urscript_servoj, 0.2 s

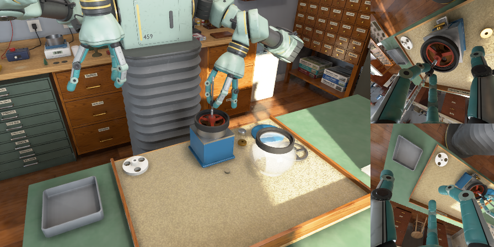R joints 111 41 -90 95 -118 127 98, 498 -222 1137, 0 0 -100, -6 100 0, 75, tips 0 -90 144, 20 12 147, -20 12 147. L joints 63 37 -53 119 -134 108 142, 453 76 995, 11 -46 -88, -21 86 -47, 66, tips 0 91 144, 13 -6 148, -17 -8 150. Torso joints 382. Base. Camera 1120 -246 1393, -80 26 -55, 33 94 -3
servoj([1.9300, 0.7090, -1.5715, 1.6621, -2.0632, 2.2117, 1.7111]) # right
rq_move(121) # right
set_thumb([0.000, -0.090, 0.144]) # right
set_index([0.020, 0.012, 0.147]) # right
set_middle([-0.020, 0.012, 0.147]) # right
servoj([1.1013, 0.6378, -0.9258, 2.0839, -2.3316, 1.8901, 2.4860]) # left
rq_move(136) # left
set_thumb([0.000, 0.091, 0.144]) # left
set_index([0.013, -0.006, 0.148]) # left
set_middle([-0.017, -0.008, 0.150]) # left
set_torso([0.382])
set_base([0.000, 0.000, 0.0000])

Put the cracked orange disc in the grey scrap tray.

set_index([0.019, 0.012, 0.147]) # right
set_middle([-0.019, 0.012, 0.147]) # right
servoj([1.1882, 0.6076, -0.9805, 2.0642, -2.3438, 1.9677, 2.4928]) # left
rq_move(143) # left
set_index([0.007, -0.004, 0.146]) # left
set_base([0.000, 0.000, -0.0003])
